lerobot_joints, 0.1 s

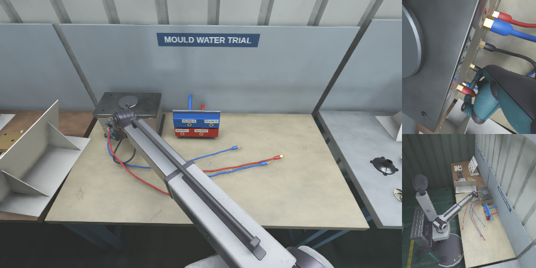R joints -42 84 265 15 -48 141, 692 640 114, 35 90 -26, 6 -29 -95, 0, tips 17 35 105, 19 62 103, 7 33 70, -8 28 65, -17 31 56. Torso joints 695. Base. Camera 33 175 822, 66 1 -75, 2 -100 0
{"j1.pos": -41.9, "j2.pos": 84.2, "j3.pos": 265.3, "j4.pos": 15.3, "j5.pos": -47.7, "j6.pos": 141.1, "grip.pos": 0, "thumb_x.pos": 16.9, "thumb_y.pos": 35.1, "thumb_z.pos": 105.2, "index_x.pos": 19.3, "index_y.pos": 62.5, "index_z.pos": 103.2, "middle_x.pos": 6.9, "middle_y.pos": 32.6, "middle_z.pos": 69.8, "ring_x.pos": -8.2, "ring_y.pos": 28.4, "ring_z.pos": 64.6, "little_x.pos": -17.0, "little_y.pos": 30.7, "little_z.pos": 55.8, "t1.pos": 694.8, "forward.pos": 0.0, "left.pos": 0.0, "turn_left.pos": 0.0}

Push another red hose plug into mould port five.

{"j1.pos": -41.9, "j2.pos": 84.3, "j3.pos": 265.2, "j4.pos": 15.2, "j5.pos": -47.7, "j6.pos": 141.3, "grip.pos": 0, "thumb_x.pos": 16.9, "thumb_y.pos": 32.1, "thumb_z.pos": 104.7, "index_x.pos": 18.6, "index_y.pos": 64.7, "index_z.pos": 103.3, "middle_x.pos": 6.9, "middle_y.pos": 32.9, "middle_z.pos": 69.8, "ring_x.pos": -7.9, "ring_y.pos": 28.4, "ring_z.pos": 64.2, "little_x.pos": -16.4, "little_y.pos": 30.7, "little_z.pos": 56.1, "t1.pos": 694.8, "forward.pos": 0.0, "left.pos": 0.0, "turn_left.pos": 0.0}
